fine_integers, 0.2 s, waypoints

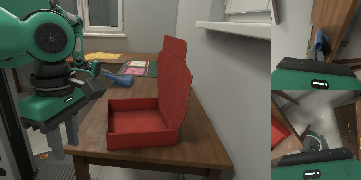R 419 -449 170, 0 0 -100, -34 -94 0, 30. L 376 360 66, 96 -10 -28, -28 3 -96, 7. Base. Camera 554 -713 404, 0 92 -39, 100 1 2
41900,-44862,17044,-30910,5428,-69,3033,37586,35999,6563,-13556,14992,-11288,695,0,0,0

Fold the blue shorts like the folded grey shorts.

41903,-44858,17041,-30904,5428,-66,3033,36539,36123,4608,-13040,14409,-11758,793,-6,-21,1
